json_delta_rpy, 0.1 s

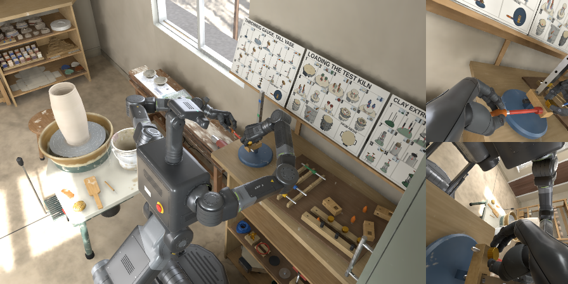R 489 72 112, 16 42 -89, -94 35 0, 19, tips 15 31 124, 24 64 125, 6 64 125, -9 40 64, -21 39 58. L 500 227 85, -5 -86 -51, -100 5 0, 8, tips 15 -35 124, 23 -57 125, 6 -60 125, -10 -43 56, -22 -42 51. Base. Camera -438 -893 1315, 44 60 -67, 81 -59 0

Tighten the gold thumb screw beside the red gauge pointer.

{"right": {"position": {"x": 0.0, "y": -0.6, "z": -0.5}, "rotation": {"roll": 0.0, "pitch": 0.1, "yaw": -9.0}, "grip": 0.04, "middle": {"middle_x": -0.4, "middle_y": -1.2, "middle_z": -0.4}, "ring": {"ring_x": 0.0, "ring_y": 0.0, "ring_z": -2.3}}, "left": {"grip": 0.00}}
